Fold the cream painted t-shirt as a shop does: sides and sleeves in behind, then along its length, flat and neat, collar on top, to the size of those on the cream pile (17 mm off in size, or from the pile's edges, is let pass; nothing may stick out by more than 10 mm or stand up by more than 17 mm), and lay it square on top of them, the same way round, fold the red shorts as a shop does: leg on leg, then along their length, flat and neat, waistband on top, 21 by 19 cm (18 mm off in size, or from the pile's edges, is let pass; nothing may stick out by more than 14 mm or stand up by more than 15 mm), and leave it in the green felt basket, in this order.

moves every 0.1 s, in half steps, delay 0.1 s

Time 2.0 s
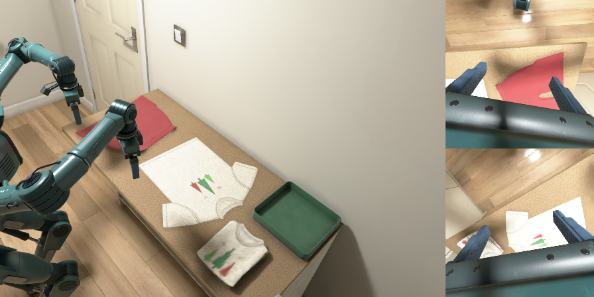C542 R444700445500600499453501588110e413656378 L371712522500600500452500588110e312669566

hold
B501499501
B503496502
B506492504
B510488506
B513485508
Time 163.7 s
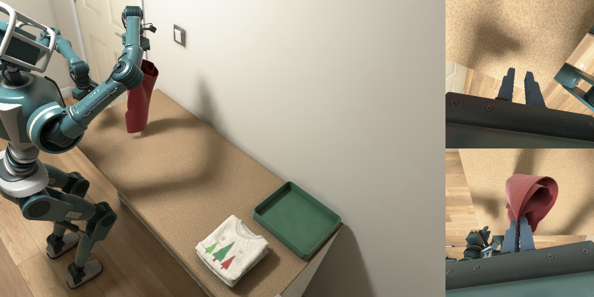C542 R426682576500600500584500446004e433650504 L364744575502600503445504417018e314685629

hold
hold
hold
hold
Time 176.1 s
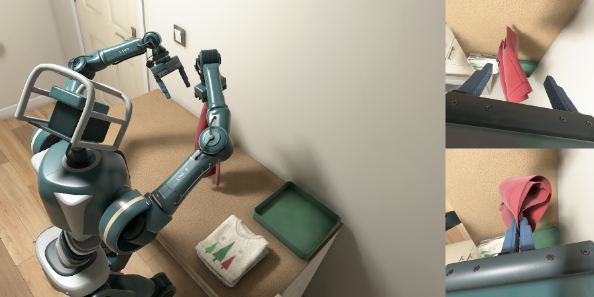C542 R508681502510599510569486571004e512654427 L474684535549581468569486571090e380669537

B500494500
B500496500
hold
hold
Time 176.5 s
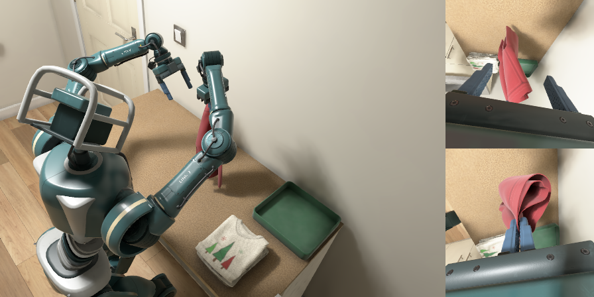C542 R510681500510599510569486571004e514654425 L476684533549581468569486571090e382669535

hold
hold
hold
hold
hold
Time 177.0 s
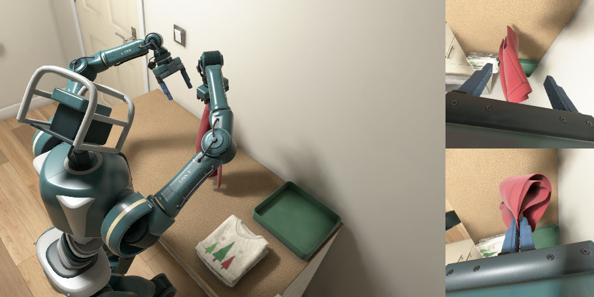C542 R510681500510599510569486571004e514653425 L476684533549581468569486571090e382669535

hold
hold
R498500499500492500500 L504500495
R498500499500486500500 L509500491499500502500
R497498497500482500500 L513498486
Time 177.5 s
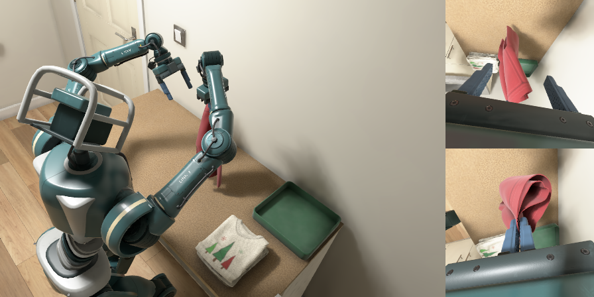C542 R509681500509599510566486574004e514654425 L476684533549581468569486571090e383669535

R497498497500478500500 L513498486497500501500
R497500497500476500500 L514498484497500501500
R497500497500476500500 L515500482497500503500
R495500496500474500500 L515498481
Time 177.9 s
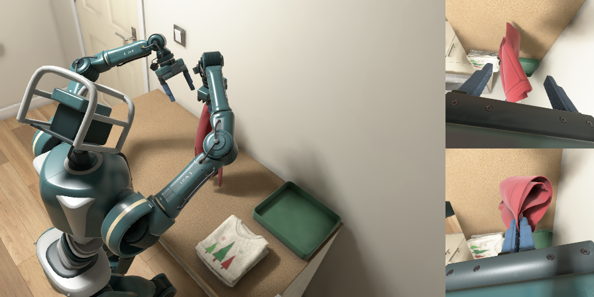C542 R509681499508599511555486582004e515654424 L479684530548581467569488571090e385668534

R495500496500472500500 L517498481498500504500
R495498498500472500500 L517498481
R495498496500472500500 L517498481497500503500
R495500496500474500500 L515498482
